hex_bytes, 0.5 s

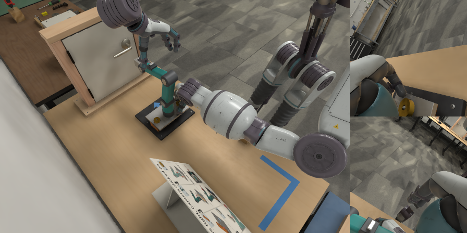R -87 465 631, 0 100 0, 72 0 69, 119, tips 21 -13 152, 33 125 155, 9 130 154. L -34 787 670, -33 94 2, 5 4 -100, 29, tips 25 -24 133, 25 -92 135, 9 -55 93. Base. Camera 1577, -5 80 60, 100 6 0

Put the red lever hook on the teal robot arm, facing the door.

6308CC828807807C1840C80290D81A80076080E7FF72880A8D7A855B27E88BE7FFC33800800800800800800800800800800800800
